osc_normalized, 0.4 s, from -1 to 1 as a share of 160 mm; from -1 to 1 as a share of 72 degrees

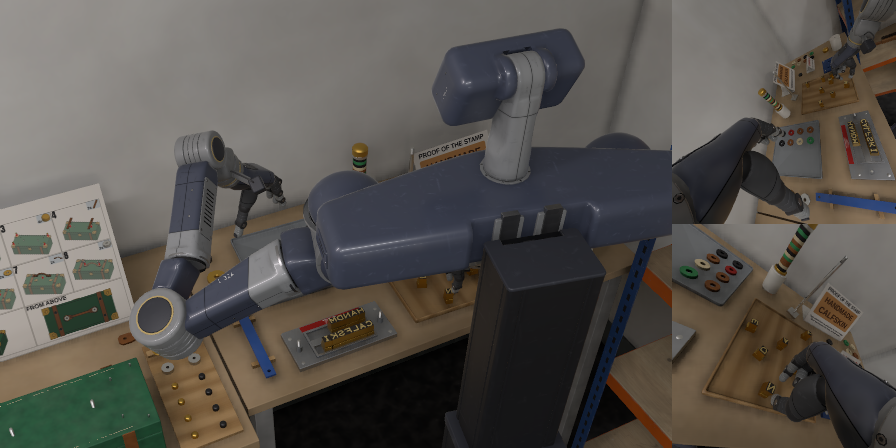R 373 -100 867, 0 0 -100, 100 -3 0, 10, tips 15 29 125, 15 65 126, 6 43 74, -10 40 66, -22 39 59. L 403 301 1106, 0 0 -100, -63 78 0, 96, tips 15 12 123, 21 -106 124, 4 -106 125, -13 -107 122, -28 -104 102. Base. Camera -804 438 2147, 73 -17 -66, -23 -97 0

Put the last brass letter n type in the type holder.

[0.013, 0.013, -0.033, 0.001, -0.005, 0.000, 0.80, 0.000, 0.000, 0.000, 0.000, 0.000, 0.000, 0.000, 0.000, 0.000, 0.000, 0.000, 0.000, 0.000, 0.000, 0.000, 0.001, 0.002, -0.001, 0.000, 0.000, 0.000, -1.00, 0.000, 0.000, 0.000, 0.000, 0.000, 0.000, 0.000, 0.000, 0.000, 0.000, 0.000, 0.000, 0.000, 0.000, 0.000, 0.000, 0.000, 0.000]
